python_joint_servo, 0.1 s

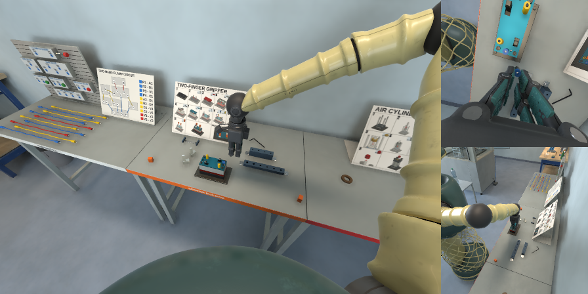R joints 126 32 42 118 109 56 -1, 643 -128 153, 0 -1 -100, 92 -39 0, 11. Torso joints 705. Base. Head -6 45. Camera 131 -9 705, 70 -7 -71, -11 -99 0
arm.servo_j([2.203, 0.565, 0.740, 2.053, 1.897, 0.974, -0.012])
arm.gripper.move(0.011)
torso.move(0.705)
base.move(0.000, 0.000, 0.000)
head.move(-0.106, 0.790)

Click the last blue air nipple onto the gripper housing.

arm.servo_j([2.168, 0.477, 0.798, 2.009, 1.914, 0.970, -0.032])
arm.gripper.move(0.000)
